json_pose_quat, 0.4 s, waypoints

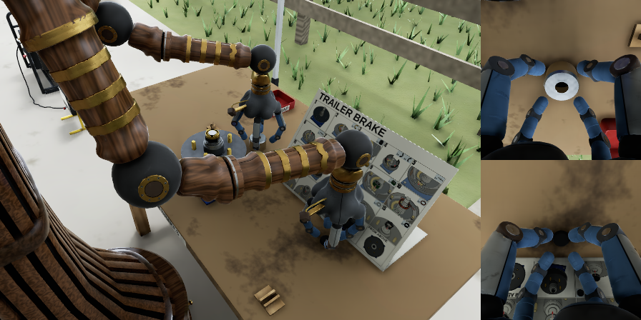R 548 -470 39, 0 0 -100, 71 70 0, 42, tips 0 -31 178, 30 0 178, 0 31 178, -30 0 178. L 650 -51 43, 0 0 -100, -70 71 0, 74, tips 0 47 179, 46 0 178, 0 -46 179, -46 0 179. Base. Camera 22 -794 797, 45 60 -66, 81 -59 0
{"right": {"position": [0.548, -0.470, 0.039], "rotation": [0.002, -0.387, -0.922, -0.001], "gripper": 0.042, "thumb": [0.000, -0.031, 0.178], "index": [0.030, 0.000, 0.178], "middle": [0.000, 0.031, 0.178], "ring": [-0.030, 0.000, 0.178]}, "left": {"position": [0.650, -0.051, 0.043], "rotation": [0.001, -0.380, 0.925, 0.001], "gripper": 0.074, "thumb": [0.000, 0.047, 0.179], "index": [0.046, 0.000, 0.178], "middle": [0.000, -0.046, 0.179], "ring": [-0.046, 0.000, 0.179]}, "base": [0.000, 0.000, 0.000]}

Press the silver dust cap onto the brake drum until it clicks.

{"right": {"position": [0.547, -0.470, 0.024], "rotation": [0.001, -0.387, -0.922, -0.001], "gripper": 0.044, "thumb": [0.000, -0.032, 0.179], "index": [0.032, 0.000, 0.179], "middle": [0.000, 0.032, 0.179], "ring": [-0.032, 0.000, 0.179]}, "left": {"position": [0.650, -0.050, 0.025], "rotation": [0.002, -0.380, 0.925, 0.000], "thumb": [0.000, 0.047, 0.178], "index": [0.047, 0.000, 0.179], "middle": [0.000, -0.046, 0.178], "ring": [-0.047, 0.000, 0.178]}}
